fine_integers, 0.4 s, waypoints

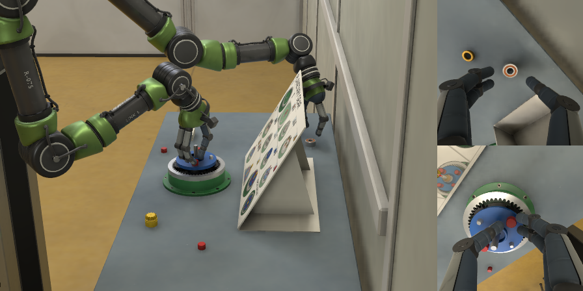R 396 99 92, 0 0 -100, -56 -83 0, 20, tips 0 -19 146, 12 18 147, -12 18 147. L 679 418 58, 0 0 -100, 67 -74 0, 51, tips 0 35 145, 12 -34 146, -12 -33 147. Base. Camera 748 -1570 852, -16 91 -39, 99 16 -2
39559,9878,9154,30017,-9176,-23,1958,0,-1872,14581,1151,1787,14678,-1151,1805,14650,67947,41800,5757,-29306,-11275,-39,5103,0,3463,14527,1152,-3352,14643,-1152,-3348,14676,0,0,0

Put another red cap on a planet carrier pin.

39924,8130,10746,30098,-8924,-16,2096,0,-1947,14502,1151,1887,14678,-1152,1818,14645,67952,41813,5747,-29303,-11274,-41,5151,0,3417,14534,1151,-3382,14645,-1151,-3379,14678,9,9,1
